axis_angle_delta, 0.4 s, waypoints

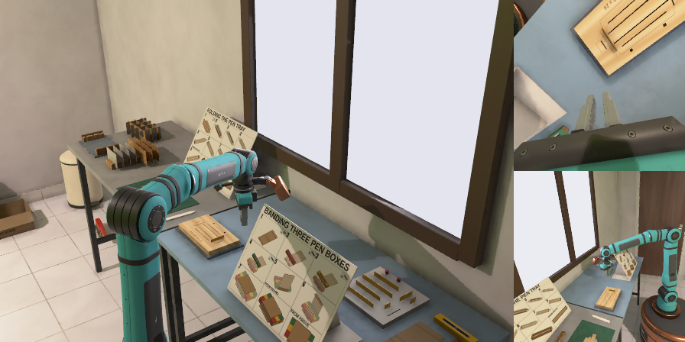R 480 402 123, -1 0 -100, 17 98 0, 14. Base. Camera -24 -1205 1115, 29 85 -43, 94 -34 -2

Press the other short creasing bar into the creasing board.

position: 9.5 -6.6 2.4; rotation: -0.02 -0.01 -1.00 29.9
base: 0.0 0.0 0.0
